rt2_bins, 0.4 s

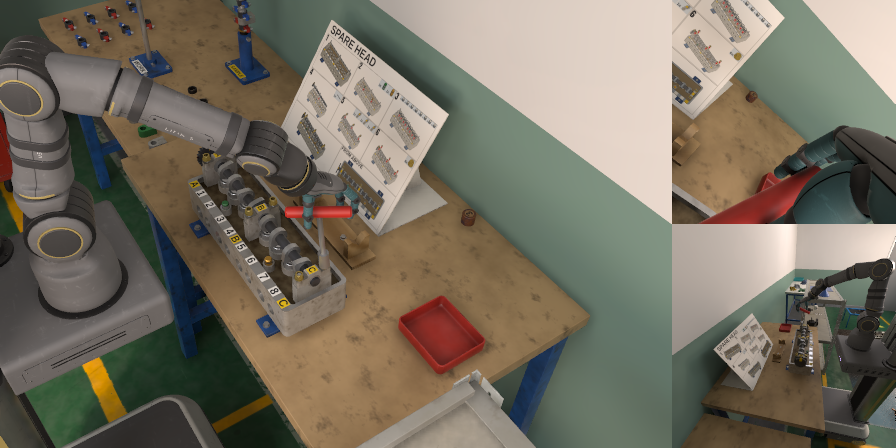R 431 -184 270, -2 1 -100, 99 -15 -2, 55, tips 11 10 107, 18 72 108, 3 83 106. Base. Camera -18 -880 1101, 39 58 -72, 84 -55 2

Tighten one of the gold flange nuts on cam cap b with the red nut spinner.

0 129 128 132 128 127 187 110 129 130 127 128 127 127 128 127 128 128 128 128
